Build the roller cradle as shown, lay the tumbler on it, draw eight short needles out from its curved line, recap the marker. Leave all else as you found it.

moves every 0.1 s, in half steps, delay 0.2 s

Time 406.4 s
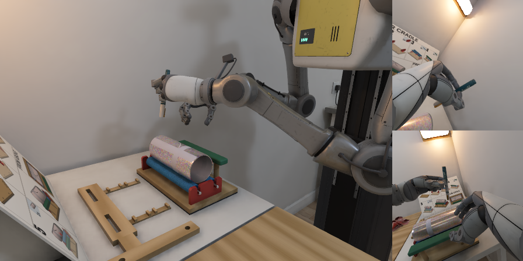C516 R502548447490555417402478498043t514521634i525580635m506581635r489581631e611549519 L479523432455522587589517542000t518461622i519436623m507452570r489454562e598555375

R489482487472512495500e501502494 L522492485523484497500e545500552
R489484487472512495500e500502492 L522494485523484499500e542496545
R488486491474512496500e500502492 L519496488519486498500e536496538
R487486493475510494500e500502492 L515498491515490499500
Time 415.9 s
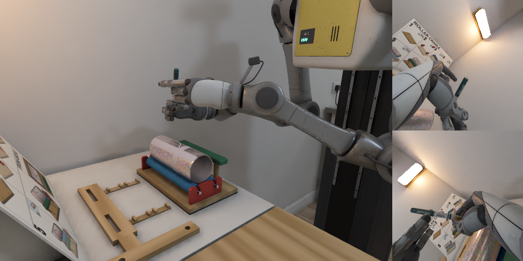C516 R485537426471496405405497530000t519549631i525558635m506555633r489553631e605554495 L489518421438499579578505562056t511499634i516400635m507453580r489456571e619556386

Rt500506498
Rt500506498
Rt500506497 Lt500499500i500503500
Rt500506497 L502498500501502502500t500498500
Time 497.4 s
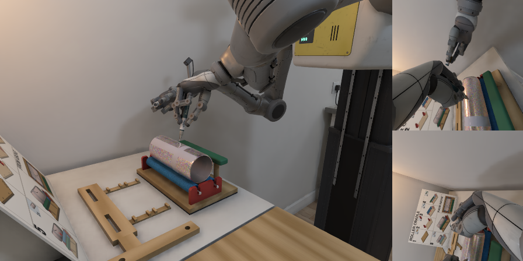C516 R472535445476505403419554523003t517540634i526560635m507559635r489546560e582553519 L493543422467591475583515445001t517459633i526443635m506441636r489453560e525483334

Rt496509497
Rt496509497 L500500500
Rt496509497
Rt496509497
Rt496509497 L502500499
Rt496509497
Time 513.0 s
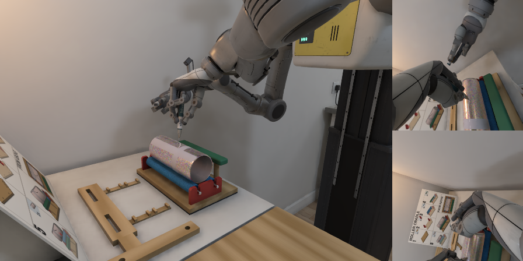C516 R472535445476505403419554523004t517540634i526560635m507559635r489546560e582553519 L490542422477596482584510446001t517459633i526442635m506441636r489453560e527481330

Rt496509497
Rt496509497 L502500499
Rt496509497
Rt496509497 L502500499
Rt496509497 L502500499
Rt496509497
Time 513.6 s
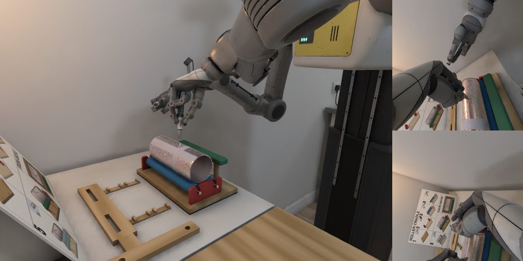C516 R472535445476505403419554523004t517540634i526560635m507559635r489546560e581553519 L490542422477596482584510447001t517459633i526442635m506441636r489453560e527482330

Rt496509497 L502500499
Rt496509497
Rt496509497 L500500498
Rt496509497m500493497
Rt496509497
Rt496509497 L502500500
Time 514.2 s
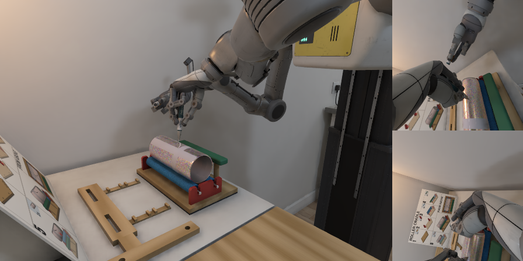C516 R472535445476505403419554523004t517540634i526560635m507559635r489546560e581553519 L490543422477596482584510447001t517459633i526442635m506441636r489453560e527482330

Rt496509497
Rt496509497
Rt496509497 L502500499
Rt496509497 L502502499
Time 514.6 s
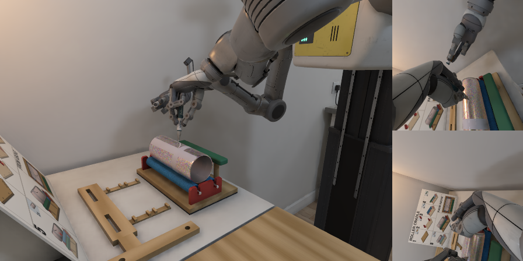C516 R472535445476505403419554523004t517540634i526560635m507560636r489546560e581553519 L490543422477596482584510447001t517459633i526442635m506441636r489453560e527482330

Rt496509497 L502498499
Rt496509497
Rt496509497
Rt496509497
Rt496509497
Rt496509497
Rt496509497
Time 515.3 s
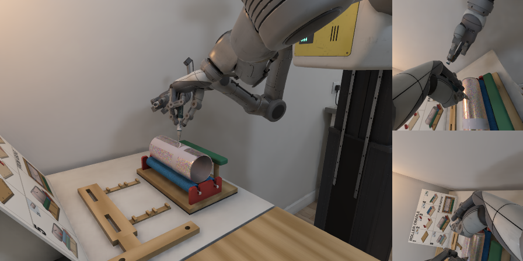C516 R472535445476505403419554523004t517540634i526560635m507560636r489546560e581553519 L490543422477596482584510447001t517459633i526442635m506441636r489453560e528482330

Rt496509497 L502500500
Rt496509497 L502500500500500502500
Rt496509497
Rt496509497
Rt496509497 L504500501500500502500
Rt496509497 L505502503497500503500
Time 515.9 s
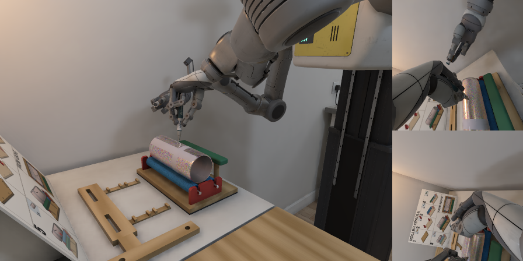C516 R472535445476505403419554523004t517540634i526560635m507560636r489546560e581553519 L490543422476595482584511446001t517459633i526442635m506441636r489453560e527482330

Rt496509497 L507502506494500507500
Rt496509497 L507502506494500507500
Rt496509497 L509502506494500507500
Rt496509497 L507502506496500507500
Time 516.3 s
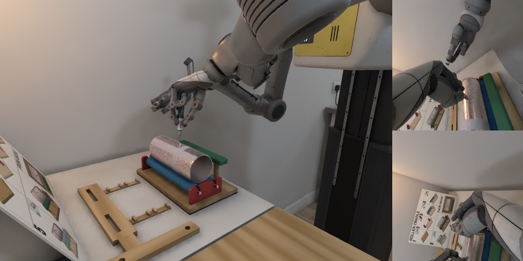C516 R472535445476505403419554523004t517540634i526560635m507560636r489546560e581553519 L491543423474594480583512446001t517459633i526442635m506441636r489453560e527483332

Rt496509497 L507504506496500507500
Rt496509497 L507504504495500505500
Rt496509497 L507502504495500505500
Rt496509497 L507502506494500507500
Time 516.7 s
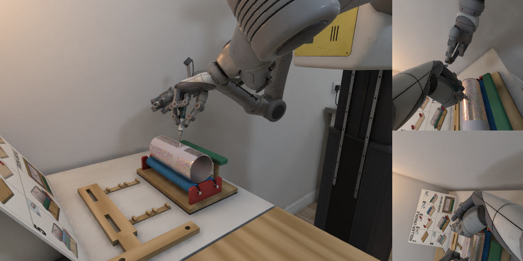C516 R472535445476505403419554523004t517540634i526560635m507560636r489546560e581553519 L492544424469592476583514446001t517459633i526442635m506441636r489453560e526486335

Rt496509497 L507504506494500507500
Rt496509497 L507504506494500507500
Rt496509497 L507502506496500507500
Rt496509497 L507502504496500507500
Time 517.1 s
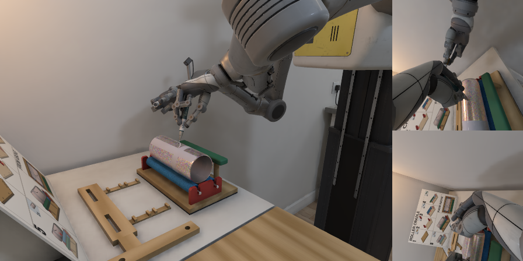C516 R472535445476505403419554523004t517540634i526560635m507560636r489546560e581553519 L493545425465590472582515445001t517459633i526442635m506441636r489453560e525487338

Rt496509497 L507504504495500505500
Rt496509497m499492496 L505504503495500505500
Rt496509497 L505504505494500507500
Rt496509497 L507504506494500507500
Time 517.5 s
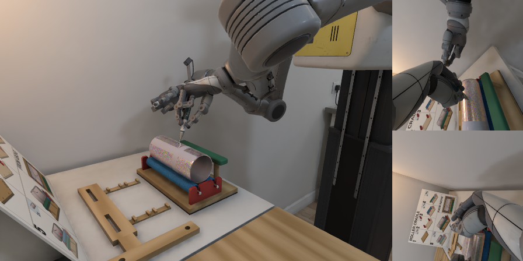C516 R472535445476505403419554523004t517540634i526560635m507560636r489546560e581553519 L494545426461587469581517445001t517459633i526442635m506441636r489453560e524489341

Rt496509497 L507504506496500507500
Rt496509497 L507504504496500507500
Rt496509497
Rt496509497 L502500499498500501500
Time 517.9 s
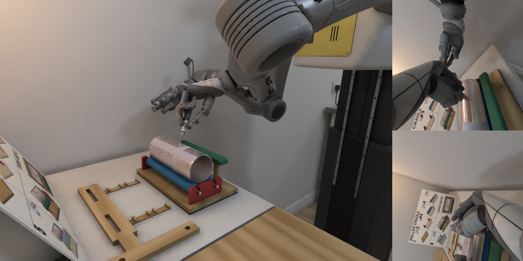C516 R472535445476505403419554523003t517540634i526560635m506559635r489546560e581553519 L494546428456583466581519444001t517459633i526442635m506441636r489453560e523491345

Rt496509497
Rt496509497
Rt496509497
Rt496509497 L502498500
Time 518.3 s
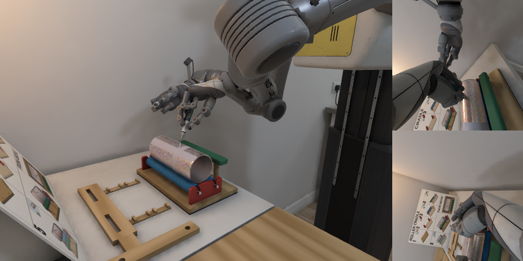C516 R472535445476505403419554523003t517540634i526560635m506559635r489546560e581553519 L495547428455582465580520444001t517459633i526442635m506441636r489453560e523492346

Rt496509497 L504496501
Rt496509497 L504492501
Rt496509497 L506490501
Rt496509497 L504492499502500499500
Rt496509497m500493497 L501492494503500497500
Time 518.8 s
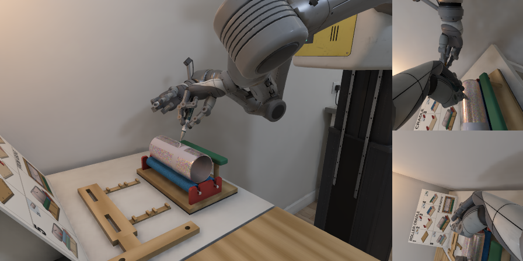C516 R472535445476505403419554523003t517540634i526560635m506559635r489546560e581553519 L495546428455582465580520444001t517459633i526442635m506441636r489453560e523492346

Rt496509497 L498490489506500493500
Rt496509497 L497488487509500490500
Rt496509497 L498488483512500486500
Rt496509497 L497488481512500486500
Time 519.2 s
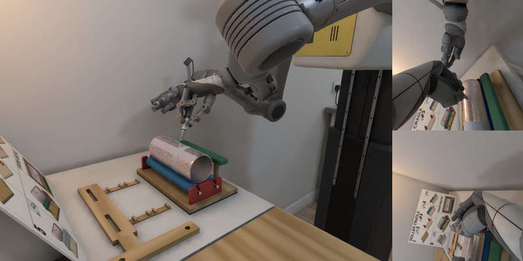C516 R472535445476505403419554523004t517540634i526560635m507560636r489546560e581553519 L495544427458585467581518444001t517459633i526442635m506441636r489453560e524490344

Rt496509497 L495490480511500488500e509478463
Rt496509497 L494490482511500488500
Rt496509497 L494490482509500488500
Rt496509497 L494492482509500488500
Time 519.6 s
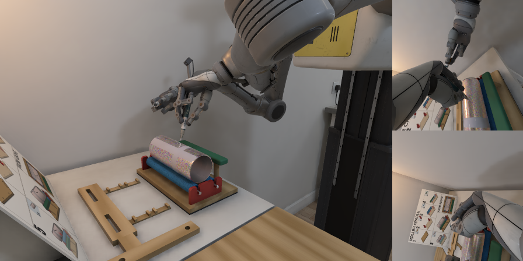C516 R472535445476505403419554523004t517540634i526560635m507560636r489546560e581553519 L494543424467591475583515445001t517459633i526442635m506441636r489453560e526487336

Rt496509497 L496494484509500490500
Rt496509497 L498496489508500492500
Rt496509497 L499498494
Rt496509497
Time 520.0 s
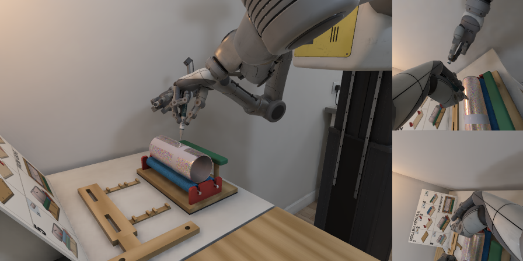C516 R472535445476505403419554523004t517540634i526560635m507560636r489546560e581553519 L492542420475595480584511446001t517459633i526442635m506441636r489453560e528483329

Rt496509497
Rt496509497
Rt496509497
Rt496509497 L500498500
Rt496509497 L500500502
Rt496509497 L498502501
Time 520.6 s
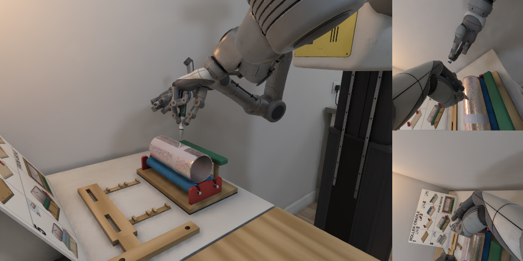C516 R472535445476505403419554523004t517540634i526560635m507560636r489546560e581553519 L492542420476595482584511447001t517459633i526442635m506441636r489453560e529483328

Rt496509497
Rt496509497 L500500500
Rt496509497 L502500500
Rt496509497 L502500500
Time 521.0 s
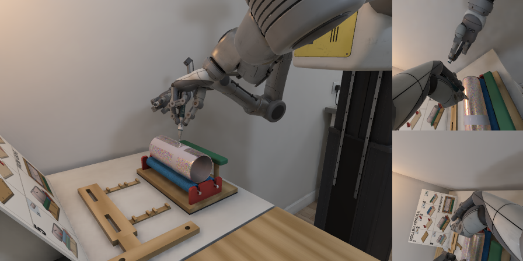C516 R472535445476505403419554523004t517540634i526560635m507560636r489546560e581553519 L491542420476595482584511446001t517459633i526442635m506441636r489453560e529483328

Rt496509497 L502500499
Rt496509497 L502500499
Rt496509497
Rt496509497
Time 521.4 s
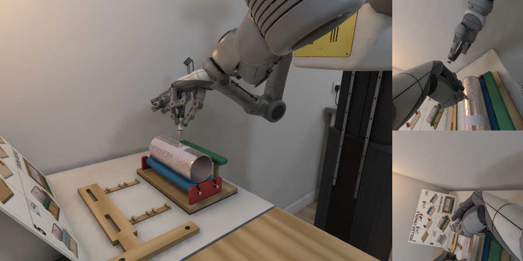C516 R472535445476505403419554523004t517540634i526560635m507560636r489546560e581553519 L491542420476595482584511447001t517459633i526442635m506441636r489453560e529484328

Rt496509497 L502500500
Rt496509497
Rt496509497
Rt496509497
Rt496509497 L500500498
Rt496509497
Rt496509497 L502498499
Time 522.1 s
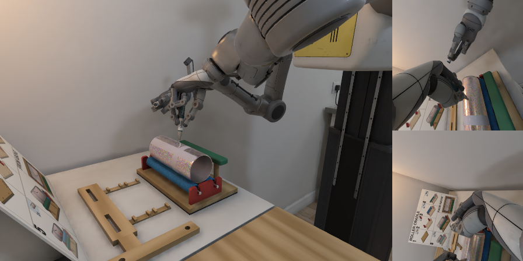C516 R472535445476505403419554523004t517540634i526560635m507560636r489546560e581553519 L491543420476595482584511446001t517459633i526442635m506441636r489453560e529484328

Rt496509497
Rt496509497
Rt496509497
Rt496509497
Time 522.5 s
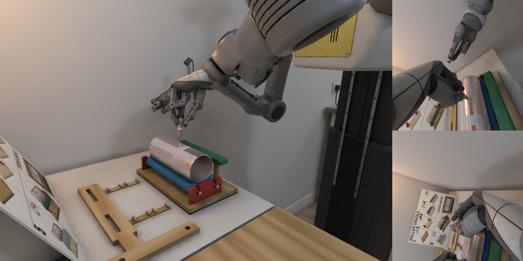C516 R472535445476505403419554523004t517540634i526560635m507560636r489546560e581553519 L491543420476595482584511446001t517459633i526442635m506441636r489453560e529484328

Rt496509497
Rt496509497
Rt496509497
Rt496509497
Rt496509497
Rt496509497
Rt496509497 L504500501498500501500
Rt496509497 L507502504495500505500
Rt496509497 L509502506494500507500
Rt496509497 L509502506494500509500
Rt496509497 L509502506494500509500
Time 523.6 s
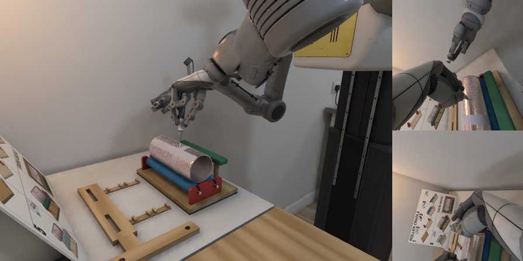C516 R472535444476505403419554523004t517540634i526560635m507560636r489546560e581553519 L491543421475595480584511446001t517459633i526442635m506441636r489453560e529484329

Rt496509497 L509504506494500507500
Rt496509497 L509504506494500507500
Rt496509497 L509504506494500507500
Rt496509497 L509504506494500507500
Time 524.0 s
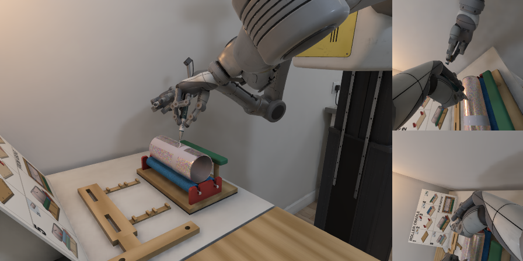C516 R472535445476505403419554523004t517540634i526560635m507560636r489546560e581553519 L493544422469592476583514446001t517459633i526442635m506441636r489453560e527487333

Rt496509497 L509504506494500507500
Rt496509497 L507504506494500507500
Rt496509497 L507504504494500507500
Rt496509497 L509504504496500509500
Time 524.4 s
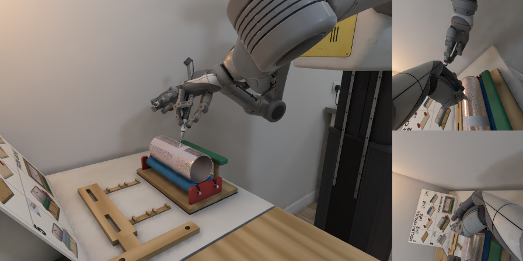C516 R472535445476505403419554523004t517540634i526560635m507560636r489546560e581553519 L494544423464589472582516445001t517459633i526442635m506441636r489453560e526489336

Rt496509497 L507504504496500509500
Rt496509497 L507504506494500507500
Rt496509497 L507504506494500507500
Rt496509497 L507504506494500507500
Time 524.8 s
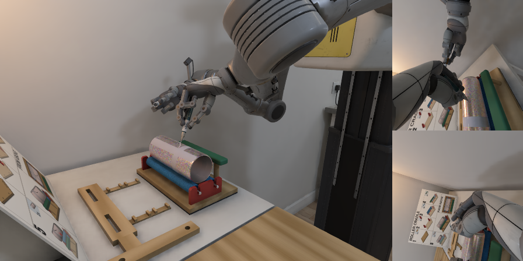C516 R472535445476505403419554523004t517540634i526560635m507560636r489546560e581553519 L495545424459586469581519444001t517459633i526442635m506441636r489453560e526491339

Rt496509497 L509504506494500507500
Rt496509497 L507506504494500507500
Rt496509497 L507504504494500507500
Rt496509497 L506502501495500505500
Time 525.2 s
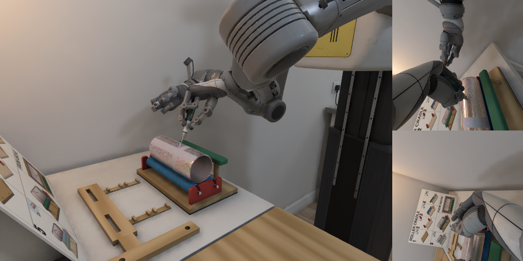C516 R472535445476505403419554523004t517540634i526560635m507560636r489546560e581553519 L496546426455582465580520444001t517459633i526442635m506441636r489453560e525493343

Rt496509497
Rt496509497
Rt496509497
Rt496509497
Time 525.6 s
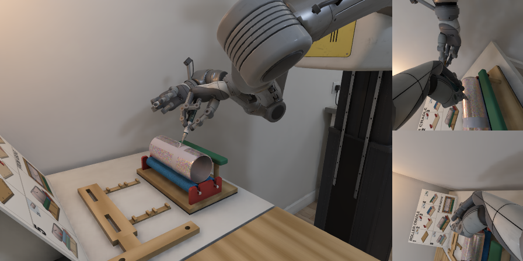C516 R472535445476505403419554523004t517540634i526560635m507560636r489546560e581553519 L497547426452579462579521443001t517459633i526442635m506441636r489453560e524495346

Rt496509497 L502498500
Rt496509497 L504496501
Rt496509497 L506494501
Rt496509497 L508492502
Rt496509497 L502492499505500497500
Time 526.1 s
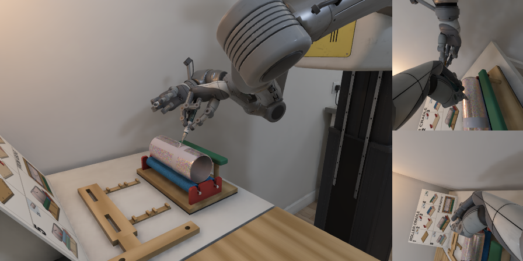C516 R472535445476505403419554523004t517540634i526560635m507560636r489546560e581553519 L497547426452579462579521443001t517459633i526442635m506441636r489453560e524495346

Rt496509497 L498490493508500492500
Rt496509497 L492486482514500483500
Rt496509497 L485480476520500476500e515466440
Rt496509497 L482480471521500472500
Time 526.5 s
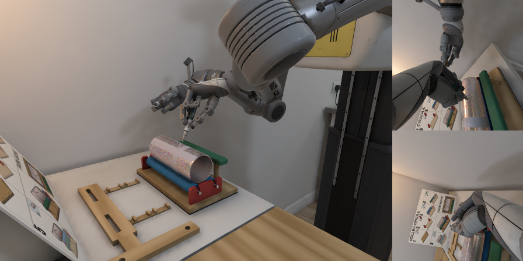C516 R472535445476505403419554523004t517540634i526560635m507560636r489546560e581553519 L497545426456583466580519444001t517459633i526442635m506441636r489453560e525494344

Rt496509497 L481482469523500473500
Rt496509497 L481486467523500473500
Rt496509497 L481488469523500473500
Rt496509497 L481490469523500475500
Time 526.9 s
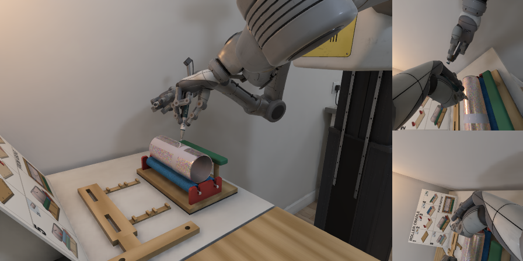C516 R472535445476505403419554523004t517540634i526560635m507560636r489546560e581553519 L493542420474595480584511446001t517459633i526442635m506441636r489453560e529487330

Rt496509497 L481494469523500475500e526464453
Rt496509497 L483496475518500478500
Rt496509497 L490496483514500485500
Rt496509497 L496496491508500492500
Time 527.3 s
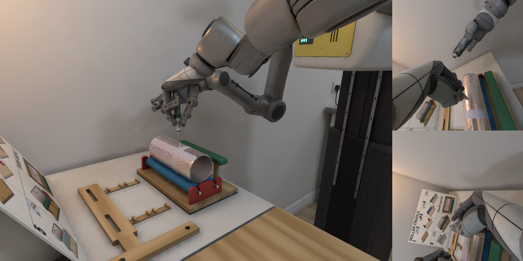C516 R472535444476505403419554523004t517540634i526560635m507560636r489546560e581553519 L489541414494600495585503447001t517459633i526442635m506441636r489453560e535480318

Rt496509497
Rt496509497
Rt496509497
Rt496509497
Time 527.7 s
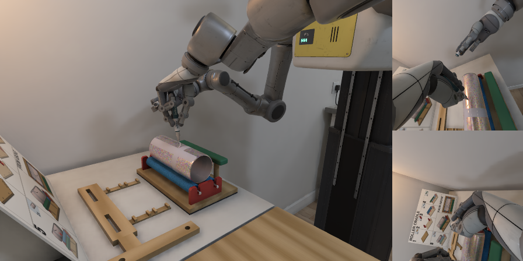C516 R472535444476505403419554523004t517540634i526560635m507560636r489546560e581553519 L488541413500600500585500447001t517459633i526442635m506441636r489453560e537477315

Rt496509497 L504500499
Rt496509497 L506502499
Rt496509497 L508502500
Rt496509497 L508502502
Rt496509497
Rt496509497
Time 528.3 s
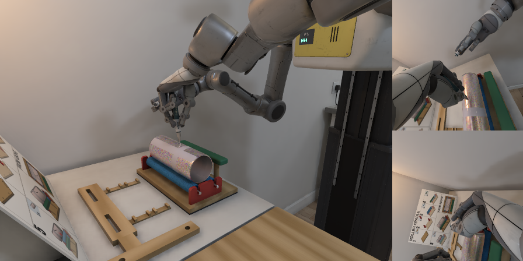C516 R472535444476505403419554523004t517540634i526560635m507560636r489546560e581553519 L489541413500600500585500447001t517459633i526442635m506441636r489453560e537477315

Rt496509497
Rt496509497 L502500500
Rt496509497
Rt496509497 L502500500
Rt496509497
Rt496509497 L502500500
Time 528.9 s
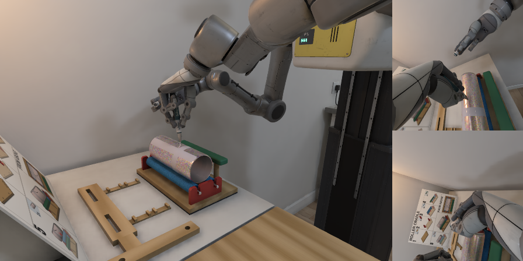C516 R472535444476505403419554523004t517540634i526560635m507560636r489546560e581553519 L489542413500600500585500447001t517459633i526442635m506441636r489453560e537478315

Rt496509497
Rt496509497
Rt496509497
Rt496509497
Rt496509497
Rt496509497
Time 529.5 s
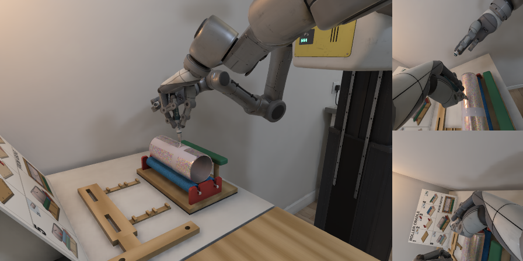C516 R472535444476505403419554523004t517540634i526560635m507560636r489546560e581553519 L489542413500600500585500447001t517459633i526442635m506441635r489453560e537478315

Rt496509497
Rt496509497
Rt496509497
Rt496509497
Rt496509497
Rt496509497
Rt496509497 L504498501500500502500
Rt496509497 L507498504497500505500
Rt496509497 L509500506494500507500
Rt496509497 L511500507494500509500
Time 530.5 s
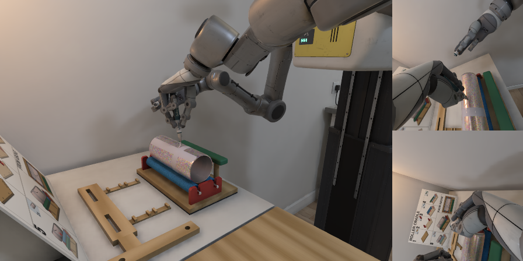C516 R472535444476505403419554523004t517540634i526560635m507560636r489546560e581553519 L489542413499600500585501447001t517459633i526442635m506441636r489453560e537478315

Rt496509497 L511500507494500509500
Rt496509497 L511502507494500509500
Rt496509497 L511502507494500507500
Rt496509497 L509500506492500506500
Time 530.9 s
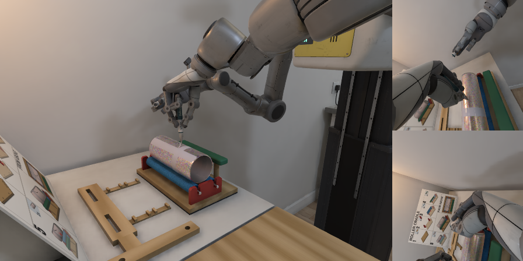C516 R472535444476505403419554523004t517540634i526560635m507560636r489546560e581553519 L491542414492600495585504447001t517459633i526442635m506441636r489453560e536480317

Rt496509497 L509502506492500508500
Rt496509497 L511502507494500509500
Rt496509497 L511500507494500507500
Rt496509497 L511502507494500507500
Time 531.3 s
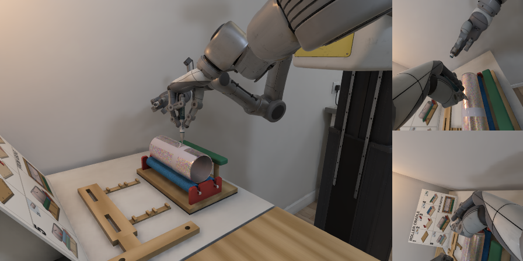C516 R472535445476505403419554523004t517540634i526560635m507560636r489546560e581553519 L492542416487599490585506447001t517459633i526442635m506441636r489453560e535483320

Rt496509497 L509502506494500509500
Rt496509497 L509502506494500509500
Rt496509497 L509502504494500507500
Rt496509497 L511502505494500507500
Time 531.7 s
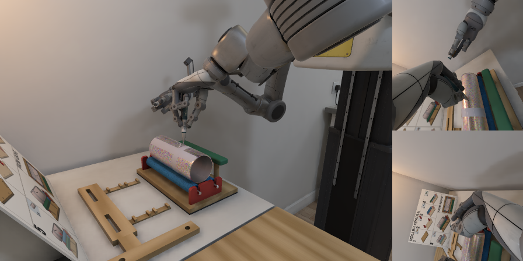C516 R472535444476505403419554523004t517540634i526560635m507560636r489546560e581553519 L494543417481597485584509447001t517459633i526442635m506441636r489453560e533485322

Rt496509497 L511504507494500509500
Rt496509497 L509504506494500509500
Rt496509497 L509502506494500507500
Rt496509497 L509502506492500506500
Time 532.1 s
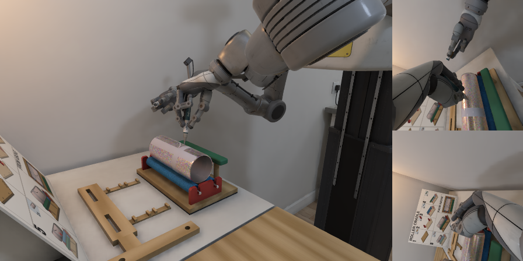C516 R472535444476505403419554523004t517540634i526560635m507560636r489546560e581553519 L495543418475595481584512446001t517459633i526442635m506441636r489453560e532488325

Rt496509497 L507502504494500507500
Rt496509497
Rt496509497
Rt496509497
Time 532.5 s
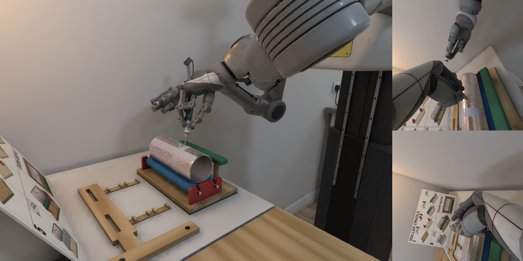C516 R472535445476505403419554523004t517540634i526560635m507560636r489546560e581553519 L496544419470593477583513446001t517459633i526442635m506441636r489453560e531490328

Rt496509497
Rt496509497
Rt496509497 L504496501
Rt496509497 L504494501
Rt496509497 L504490501
Rt496509497 L505486503
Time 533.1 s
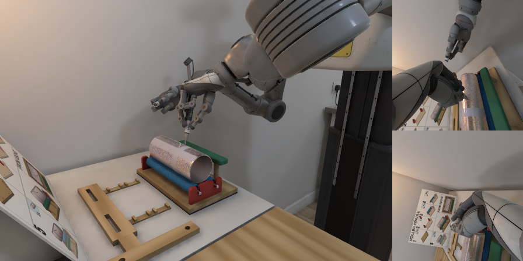C516 R472535445476505403419554523004t517540634i526560635m507560636r489546560e581553519 L496544419471593477583513446001t517459633i526442635m506441636r489453560e531490328

Rt496509497 L507484504
Rt496509497 L509482504
Rt496509497 L509480504
Rt496509497 L507480504
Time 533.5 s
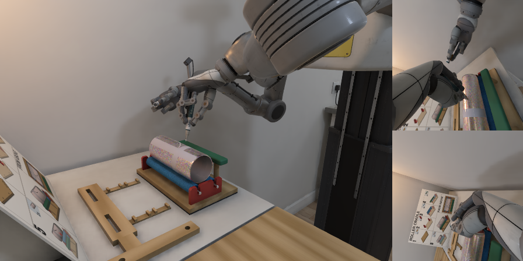C516 R472535444476505403419554523004t517540634i526560635m507560636r489546560e581553519 L497542420470593477583513446001t517459633i526442635m506441636r489453560e530489329

Rt496509497 L507482504
Rt496509497 L505488503
Rt496509497
Rt496509497
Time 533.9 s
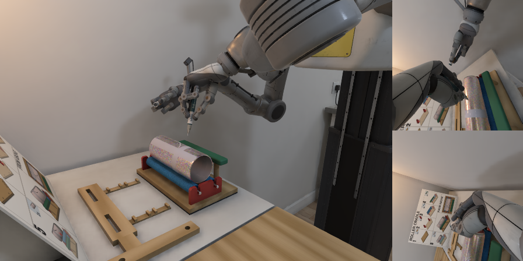C516 R472535445476505403419554523004t517540634i526560635m507560636r489546560e581553519 L498538421471593478583513446001t517459633i526442635m506441636r489453560e529488330

Rt496509497 L502498499
Rt496509497
Rt496509497 L501496496502498500500
Rt496509497 L500492490506496499500e508492485
Rt496509497 L500484482513492497500
Rt496509497 L498478473519490497500
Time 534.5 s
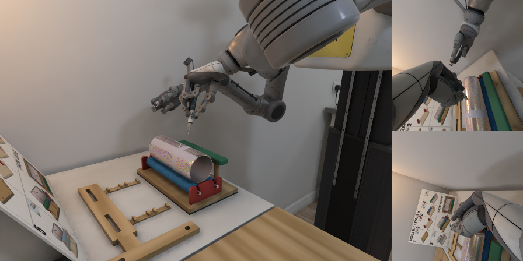C516 R472535445476505403419554523004t517540634i526560635m507560636r489546560e581553519 L498537421471593478583513446001t517459633i526442635m506441636r489453560e529488330

Rt496509497 L496476464523488497500
Rt496509497 L495476460528484496500
R503496497t496509497 L498476458530482495500
R504496491498498500500t496509497 L498478458530482497500
